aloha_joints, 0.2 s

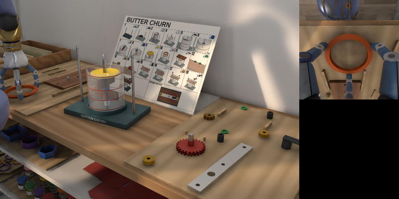R joints -6 25 21 136 -24 22 -13, 342 136 38, 0 0 -100, 49 87 0, 116, tips 0 -66 147, 56 32 147, -58 33 147. Torso joints 584. Base. Camera -220 -955 475, 70 59 -39, 64 -77 -1
[-0.110, 0.428, 0.373, 2.380, -0.411, 0.390, -0.219, 0.82, 0.000, -0.066, 0.147, 0.056, 0.032, 0.147, -0.058, 0.033, 0.147, 0.584, 0.000, 0.000, 0.000]

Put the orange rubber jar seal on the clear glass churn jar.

[-0.085, 0.401, 0.400, 2.380, -0.386, 0.418, -0.244, 0.71, 0.000, -0.060, 0.147, 0.048, 0.027, 0.148, -0.049, 0.028, 0.148, 0.584, 0.000, 0.000, 0.000]
